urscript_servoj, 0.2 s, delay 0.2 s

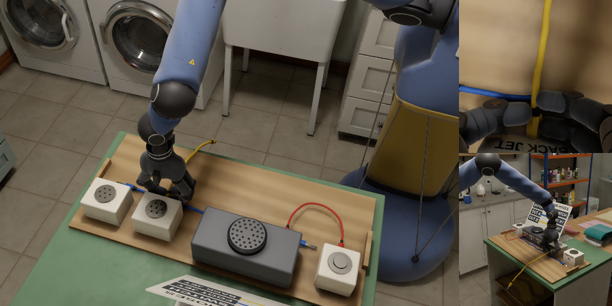R joints -39 132 5 92 -48 30 23, 714 -687 893, -1 0 -100, -13 99 1, 5, tips 0 -15 158, 15 9 160, -15 15 160. Torso joints 602. Base. Camera 1268 -309 1858, -60 -23 -77, -36 93 1
servoj([-0.6798, 2.2953, 0.0946, 1.6084, -0.8384, 0.5203, 0.4066])
rq_move(247)
set_thumb([0.000, -0.015, 0.158])
set_index([0.015, 0.009, 0.160])
set_middle([-0.015, 0.015, 0.160])
set_torso([0.602])
set_base([0.000, 0.000, 0.0000])

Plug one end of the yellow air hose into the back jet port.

servoj([-0.6884, 2.3018, 0.0984, 1.6001, -0.8361, 0.5267, 0.4033])
rq_move(255)
set_thumb([0.000, 0.000, 0.149])
set_index([0.015, -0.004, 0.153])
set_middle([-0.015, 0.002, 0.153])
